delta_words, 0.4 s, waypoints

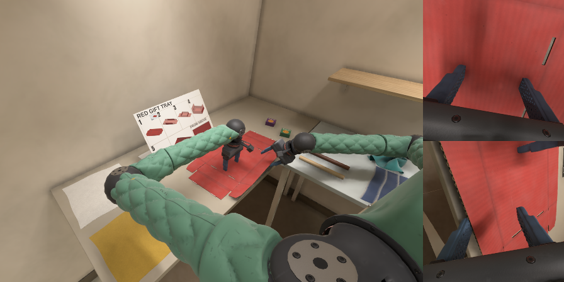R 303 654 786, -49 77 41, -60 -64 48, 66. L 120 686 774, 0 100 0, -68 0 -73, 80. Base. Camera 701, 2 58 82, 100 -3 0

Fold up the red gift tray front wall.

R left 8 up 13 away 7 tipaway 0 close 1 L right 1 down 10 near 1 tipaway 0 open 1 B500500500
